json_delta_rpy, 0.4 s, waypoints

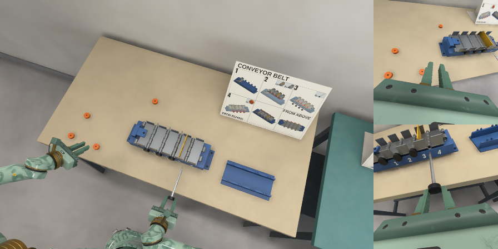R 411 -119 52, 80 1 -60, 1 -100 0, 29. L 481 292 177, 72 -26 -64, -34 -94 0, 15. Base. Camera 326 -229 1219, 35 13 -93, 34 -94 0

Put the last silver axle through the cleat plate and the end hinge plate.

{"right": {"position": {"x": 105.1, "y": -0.1, "z": -7.7}, "rotation": {"roll": 0.1, "pitch": -4.0, "yaw": -0.5}, "grip": 0.00}, "left": {"position": {"x": -0.2, "y": -0.2, "z": 0.1}}}
